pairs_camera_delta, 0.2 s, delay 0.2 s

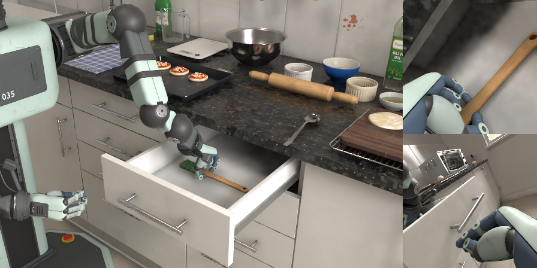R -277 140 1059, 61 -16 78, 78 29 -55, 0, tips 11 42 101, 17 37 103, 3 42 105, -10 42 102. L 14 112 1227, 0 89 46, -62 36 -70, 10, tips 15 -23 90, 15 -54 91, 5 -38 54, -8 -36 48. Camera 1391, 0 -89 -46

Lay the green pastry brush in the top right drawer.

R: position x=+0 y=+0 z=+0 thumb thumb_x=+7 thumb_y=+28 thumb_z=-20 index index_x=-2 index_y=-17 index_z=-11 middle middle_x=+1 middle_y=-11 middle_z=-7 ring ring_x=+0 ring_y=+0 ring_z=+0 | L: position x=+0 y=+2 z=+1 grip=-10 thumb thumb_x=+0 thumb_y=-2 thumb_z=-1 index index_x=+1 index_y=+5 index_z=-2 middle middle_x=+0 middle_y=+0 middle_z=+0 ring ring_x=+0 ring_y=+0 ring_z=+0
